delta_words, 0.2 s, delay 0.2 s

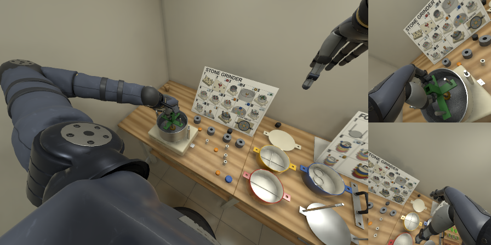R 319 191 308, 0 100 0, 64 0 77, 96, tips 15 -12 123, 21 106 124, 4 106 125, -13 107 122, -28 104 102. L -60 519 458, -2 100 2, -52 0 -85, 18, tips 15 -29 124, 23 -62 125, 7 -62 125, -10 -43 56, -22 -42 51. Base. Head 40 52. Camera 708, 0 78 62, 100 0 0

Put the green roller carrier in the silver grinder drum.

R right 0t500500500 L down 10 near 1 close 15t501477492i499511496m499511496r500500500l500500500 B500500500 E500500
